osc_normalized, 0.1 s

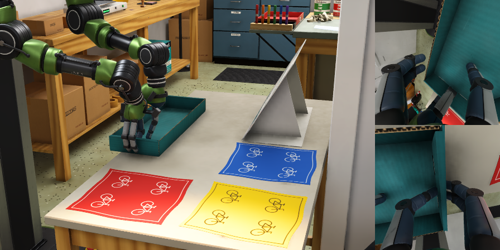R 470 -81 20, 0 -15 -99, 0 -99 15, 3, tips 0 -6 140, 12 15 145, -12 15 144. L 420 17 60, -55 -24 -80, 79 17 -59, 83, tips 0 69 148, 12 -31 146, -12 -31 147. Base. Camera 1125 -1437 621, -32 89 -34, 94 33 -1

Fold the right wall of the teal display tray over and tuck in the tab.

[0.002, 0.000, 0.003, 0.000, 0.000, 0.000, 0.90, 0.000, -0.007, 0.002, 0.000, 0.013, 0.001, 0.000, 0.013, 0.001, 0.004, 0.001, -0.002, 0.000, 0.000, 0.000, -0.38, 0.000, 0.000, 0.000, 0.000, 0.000, 0.000, 0.000, 0.000, 0.000, 0.000, 0.000, 0.000]
